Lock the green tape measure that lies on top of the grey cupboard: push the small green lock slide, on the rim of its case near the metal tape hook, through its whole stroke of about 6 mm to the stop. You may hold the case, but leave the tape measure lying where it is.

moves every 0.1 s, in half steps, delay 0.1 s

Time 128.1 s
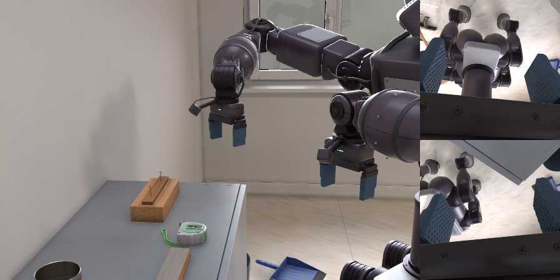C515 R510600603501600501440500580094e540532682 L572604512500600500440500580094e621563441

hold
R500498500e500512504 L500498500
Re501532509
R500498500e500552512 L500498500
Re498568513
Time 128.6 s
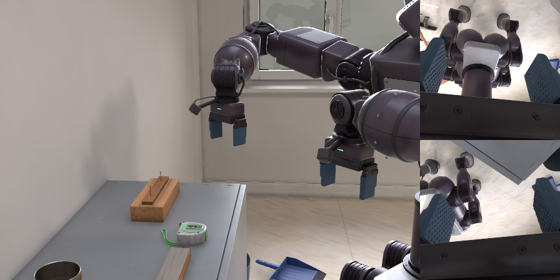C515 R510600603501600501440500580094e540534683 L573604512500600500440500580094e621563440

R499498498e498576513 L499496498e483514491
Re498578508 Le478518490
Re496580505 L501496502e471526487
Re494584501 Le464532486
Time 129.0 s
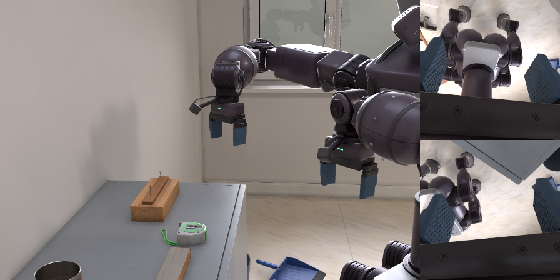C515 R510599603501600501440500580094e540549685 L573603512500600500440500580094e618566438

R499498498e492584498 Le460534487
Re490582494 Le457534486
Re489576493 Le453536488
Re485572490 Le452538489
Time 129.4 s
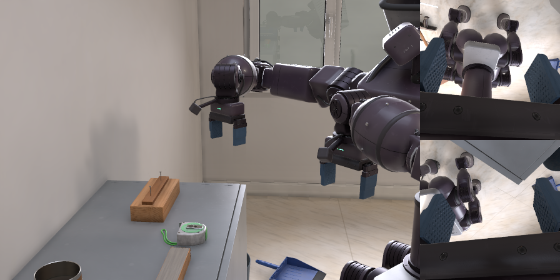C515 R510599603501600501440500580094e538566685 L573603512500600500440500580094e610573436

Re483570487 Le451538492
R500498500e482564485 Le452534493
Re482558485 L500500500e453534495
Re479554484 Le451532496
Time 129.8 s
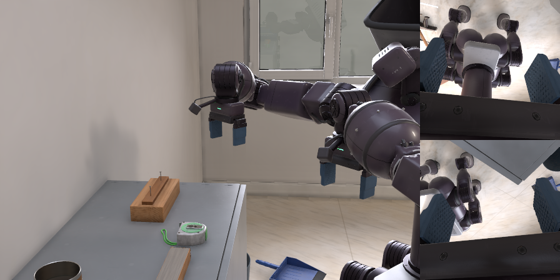C515 R510599603501600501440500580094e534584682 L573603512500600500440500580094e598583433

R500502500e478554483 L500502500e451532499
Re479546484 Le454530501
Re485528490 Le462524502
R502500499e492510495 L500500500e470518501
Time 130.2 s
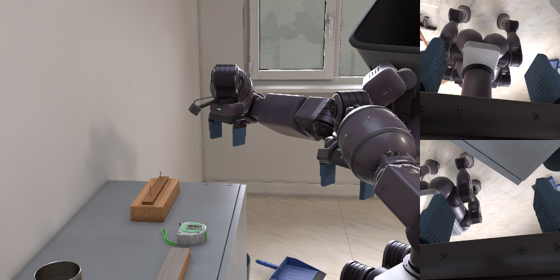C515 R510600603501600501440500580094e530593679 L572603512500600500440500580094e589589433

Re496502498 L500502500e478516502
R499504498e497500499 L500504500e484514500
L500504500
hold
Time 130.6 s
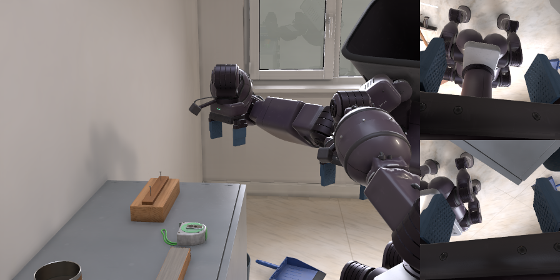C515 R510600603501600501440500580094e530593678 L573604512500600500440500580094e585591433

hold
hold
hold
hold
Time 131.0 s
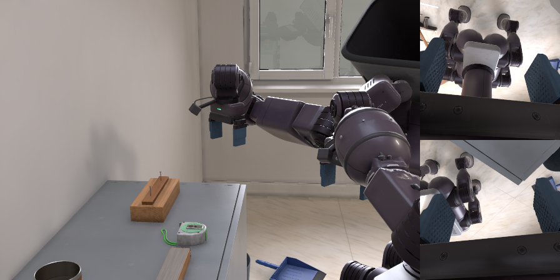C515 R510600603501600501440500580094e530593678 L573604512500600500440500580094e585591433

L500500500
R498506492497504499460 L486504504502496499500e497494499
R497516479492510498460e505486504 L462510511507490496500e500478496
R492526463484516496460 L433516516512484493500e502462496
R492532451478522494500 L411520522516478491500e499456503
